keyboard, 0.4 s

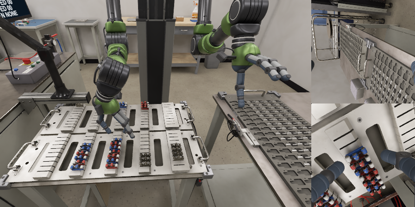R -143 426 384, 18 97 -16, 93 -22 -29, 69, tips 0 -34 145, 12 31 147, -12 74 147. L 272 209 334, 6 47 -88, -3 88 47, 126, tips 0 75 145, 12 -74 147, -12 -74 147. Base. Camera 512, 1 61 80, 100 -2 0

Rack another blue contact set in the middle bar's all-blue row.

R> a2 f32 s6 i5 q4 j1 x1
